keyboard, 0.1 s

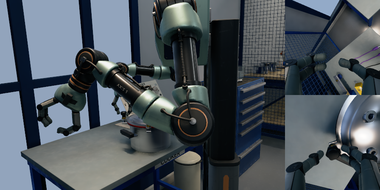R -119 363 1322, 0 100 0, 93 0 -36, 41, tips 0 -30 145, 12 28 147, -12 29 147. L -275 237 707, -58 81 4, 81 58 -6, 25, tips 0 22 130, 12 -20 131, -12 -20 130. Base. Camera 556, -1 20 98, 100 4 0

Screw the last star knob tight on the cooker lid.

R> q1
